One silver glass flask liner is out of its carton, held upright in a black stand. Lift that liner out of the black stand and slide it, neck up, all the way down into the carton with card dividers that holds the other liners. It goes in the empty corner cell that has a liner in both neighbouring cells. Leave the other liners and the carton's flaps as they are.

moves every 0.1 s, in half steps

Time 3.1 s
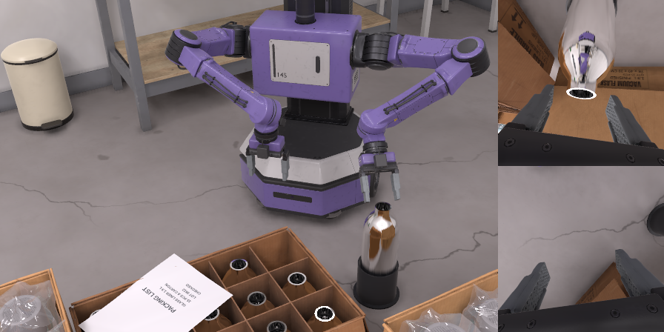C533 R499759630500600500594500467094e440674682 L577762594505572431600502509066e646683655

L503534467
L502526475
L501516485
hold
hold
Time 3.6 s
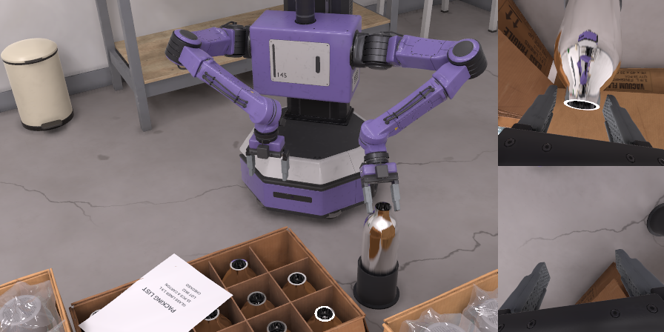C533 R499759630500600500594500467094e440674682 L577767590505572431600502509066e642683651

L500498500500500500460
L500498500500500500460
L500500500500500500460
L500500500500500500490
L500500500500500500490
L500500500500500500490
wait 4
L500484500
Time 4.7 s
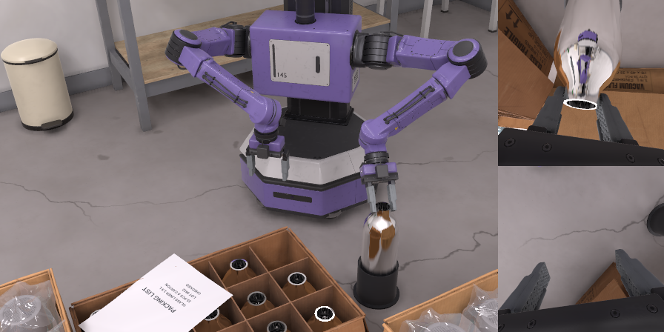C533 R499759630500600500594500467094e440674682 L577767590505572431600502509046e642683651

L500466500
L500436500
L500414500
L498394499499502502500e534500543
L496382499499504502500e532504542
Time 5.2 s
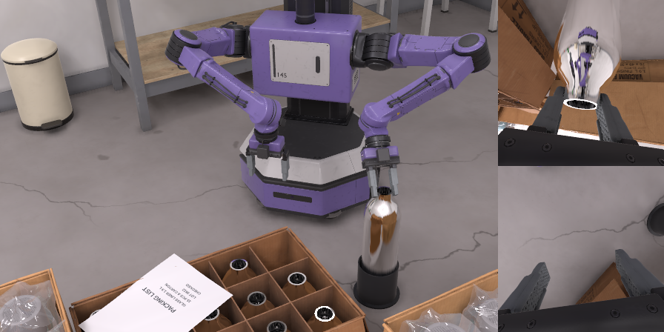C533 R499760630500600500594500467094e440674682 L578751590505573432600501508046e647681657

L495372496499504502500e526502536
L492366493499506502500
L483366488499506502500
L472368482497506501500
L456374473498506499500
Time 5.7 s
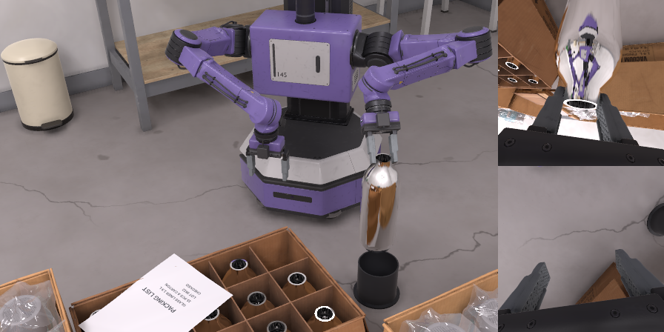C533 R499760630500600500594500467094e440674682 L574722588501573432600502504046e649677662

L442380466498506499500
L429390459500506500500
L420398456500506500500
L415404452499508497500
L411408451499508497500
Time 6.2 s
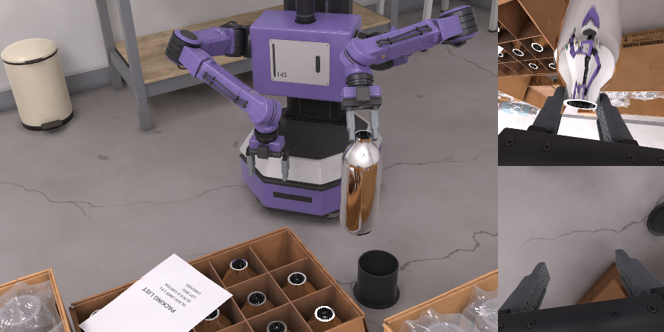C533 R499760630500600500594500467094e440674682 L557699578499574433600501499046e634659655

L409414450498506499500
L404420447498506499500
L401430443498506499500
L396442440498508499500
L390456438
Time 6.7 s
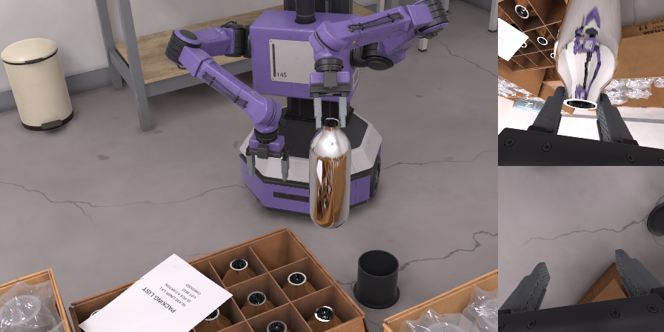C533 R499759630500600500594500467094e440674682 L535684566496575434600501494046e611649648

L389466435498506499500
L385478434498506499500
L387488435498508499500
L396494440
L412496447496504499500
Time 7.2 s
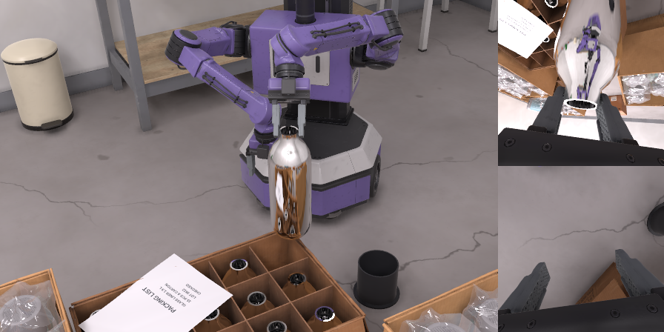C533 R499760630500600500594500467094e440674682 L510681552492575435599501490046e580654642

L435496461
L456498473
L478498484
hold
hold
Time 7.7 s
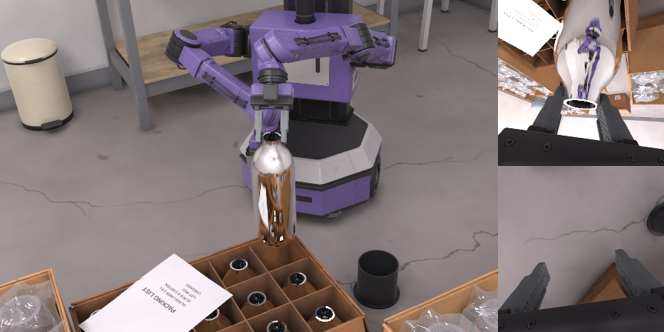C533 R499760630500600500594500467094e440674682 L502681548492574434599500489046e562662643

hold
hold
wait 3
L501494503
hold
hold
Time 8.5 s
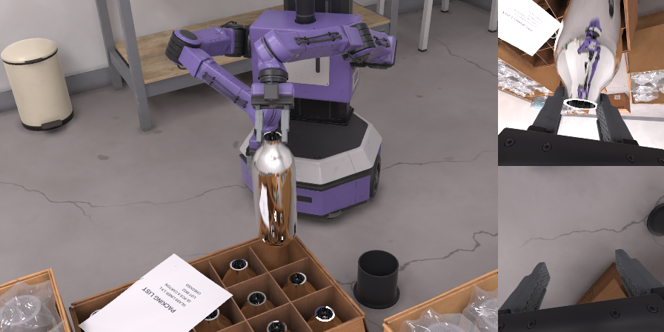C533 R499760630500600500594500467094e440674682 L502680548493574433599500489046e562662643

hold
L500514500
L500530500
L502550501
L501558503
L501562503
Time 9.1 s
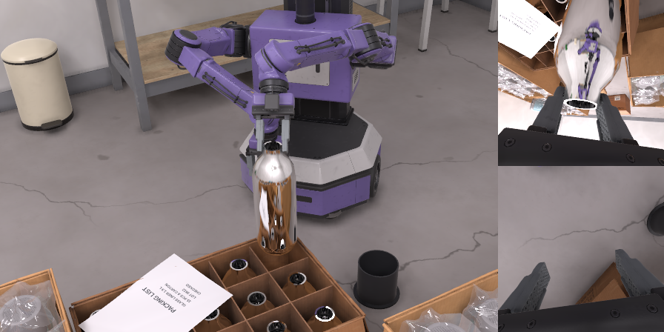C533 R499760630500600500594500467094e440674682 L502687548492574433599501489046e567662641

L501566503501500498500
L499570502
L501576503
L499588502
L501602503
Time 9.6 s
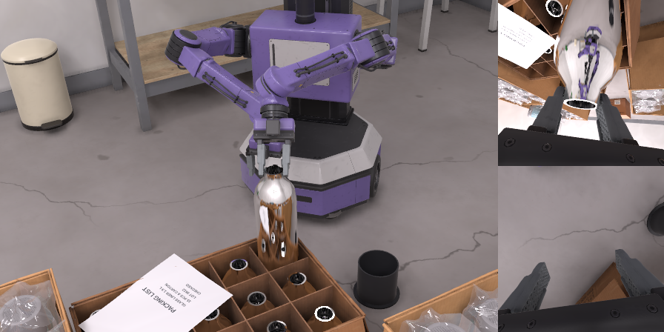C533 R499760630500600500594500467094e440674682 L502705548493574433599500489046e571666637

L501612503
L501618503
L501620503
L501620503
L501620503
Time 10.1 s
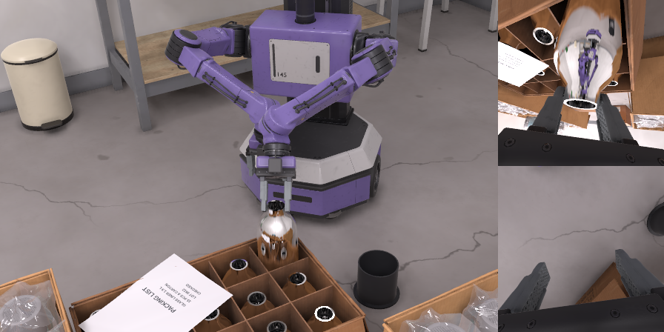C533 R499760630500600500594500467094e440674682 L502732548493574433599500489046e572676633

L499618502
L499618502
L499612502
L501596503
L501576503
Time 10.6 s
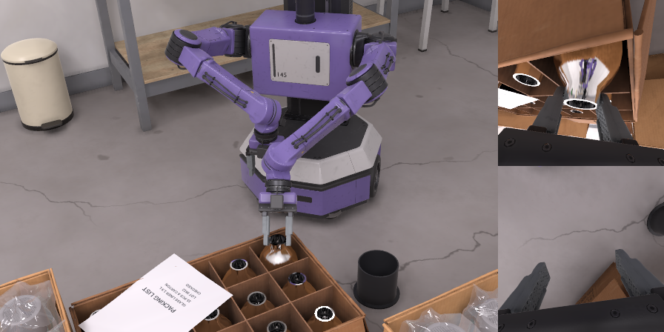C533 R499760630500600500594500467094e440674682 L502759548493574434599500489046e569689632

L502550501
L500534500
L500516500
hold
hold
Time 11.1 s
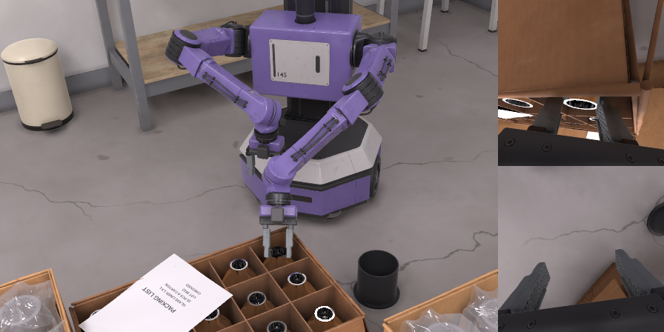C533 R499760630500600500594500467094e440674682 L502767548493574433599500489046e567694632

L502500501500500500512
hold
hold
hold
L499496502
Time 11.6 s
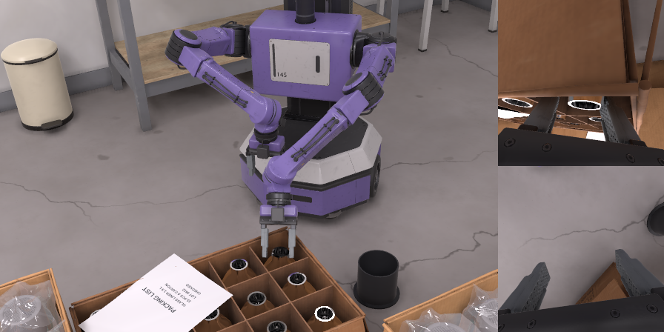C533 R499759630500600500594500467094e440674682 L502767548493574433599500489058e567694632

L499482508e513486498
L501460515e521470494
L502430530e534442494
L503406541500500500536e541424497
L506394553e543410504
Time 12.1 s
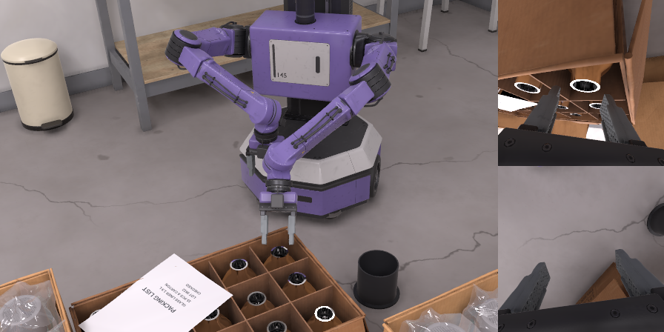C533 R499759630500600500594500467094e440674682 L502757552493574433599500489064e572686631

L507396555e541414510
L505416548e532434511
L502438537e522454510
L502466520
hold
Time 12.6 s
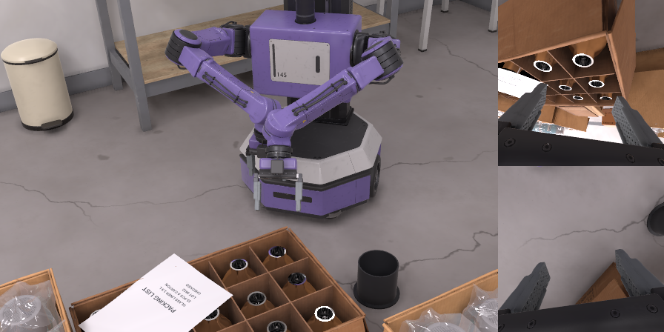C533 R499759630500600500594500467094e440674682 L504739562493574433599500489094e579672633

hold
L499500502
hold
hold
hold
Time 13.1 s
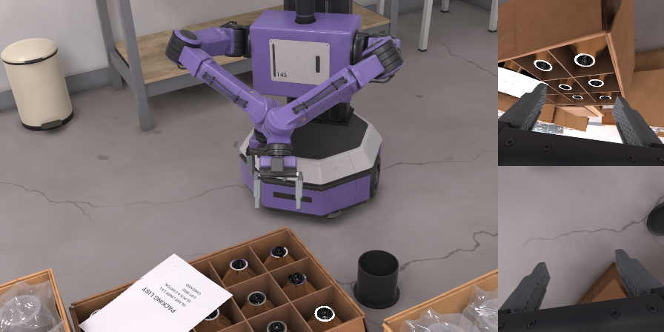C533 R499759630500600500594500467094e440674682 L504739562493574433599500489094e579671633

hold
hold
hold
hold
hold
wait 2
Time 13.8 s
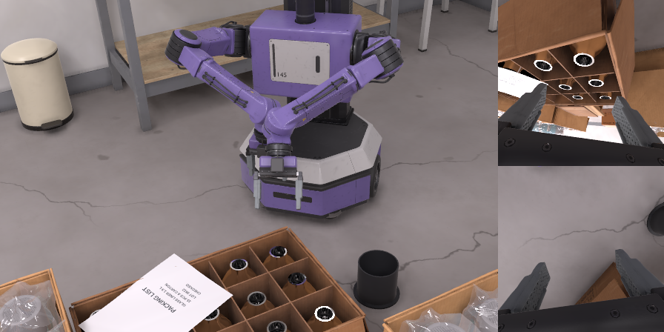C533 R499759630500600500594500467094e440674682 L504739562493574433599500489094e579671633

hold
hold
hold
hold
hold
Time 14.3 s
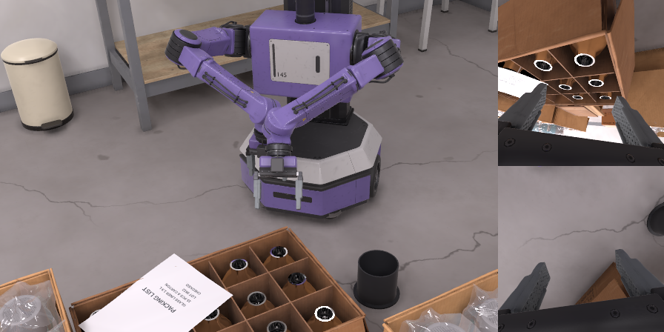C533 R499759630500600500594500467094e440674682 L504739562493574433599500489094e579671633

done
